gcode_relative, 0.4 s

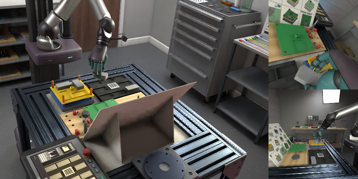R 529 101 966, 1 0 -100, 67 -74 1, 28, tips 15 25 124, 24 68 125, 6 68 125, -10 43 56, -22 42 51. Base. Camera 1597 -443 1643, -69 49 -53, 53 84 9

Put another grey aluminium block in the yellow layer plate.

G91 G1 X2.9 Y-60.2 Z-1.3 A0.1 B0.0 C-13.7 S13.3
